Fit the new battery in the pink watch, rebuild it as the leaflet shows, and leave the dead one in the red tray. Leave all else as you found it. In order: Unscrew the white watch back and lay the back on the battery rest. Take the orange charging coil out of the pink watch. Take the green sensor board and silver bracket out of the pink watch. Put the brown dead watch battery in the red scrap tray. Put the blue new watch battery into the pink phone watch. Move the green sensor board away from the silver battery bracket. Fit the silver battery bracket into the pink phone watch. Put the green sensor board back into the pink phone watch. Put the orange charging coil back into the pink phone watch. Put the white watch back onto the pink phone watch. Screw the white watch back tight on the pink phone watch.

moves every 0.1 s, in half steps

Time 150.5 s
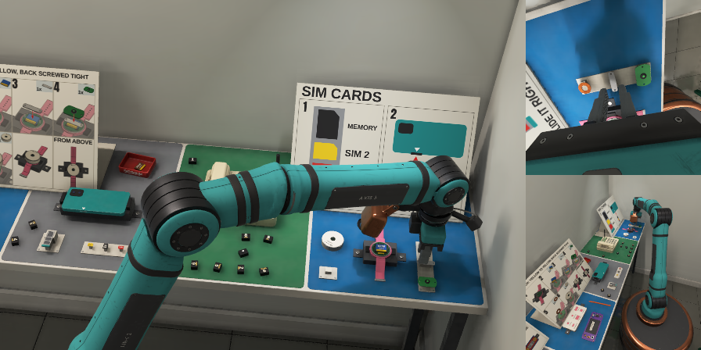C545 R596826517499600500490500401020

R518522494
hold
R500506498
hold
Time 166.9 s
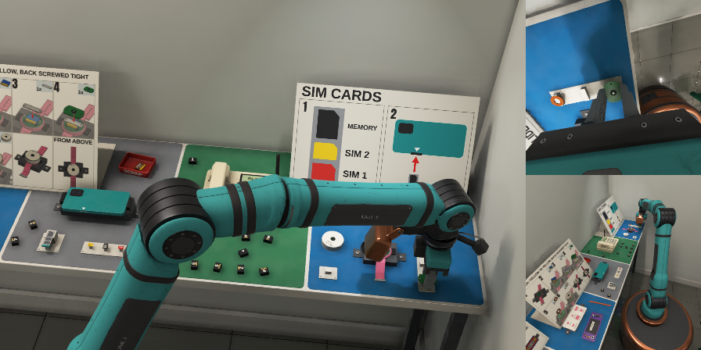C545 R597828503500600500490500401025

R482472514
R472468522
R459470536
R449474546
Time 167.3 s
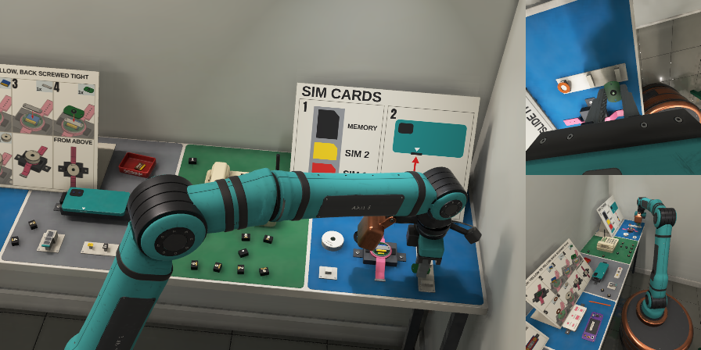C545 R593824506500600500490500401025

R441482552
R438488556
R438494556
R438498556
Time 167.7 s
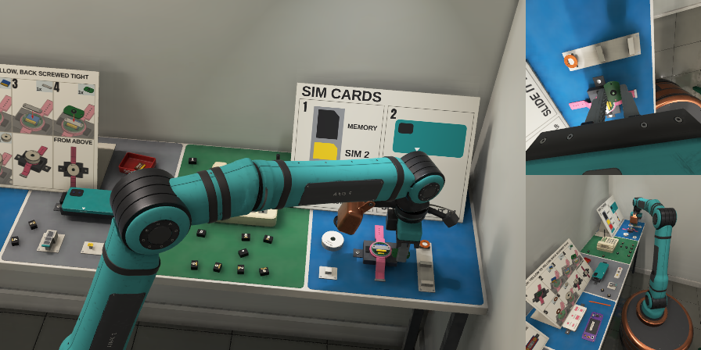C545 R582822517500600500489500401025

R443502551
R451506542
R467510527
R480514516
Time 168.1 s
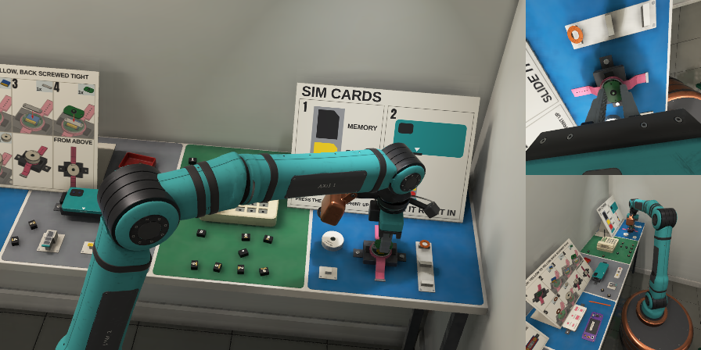C545 R575824523500600500490500401025

R488512508
hold
hold
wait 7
R500498498
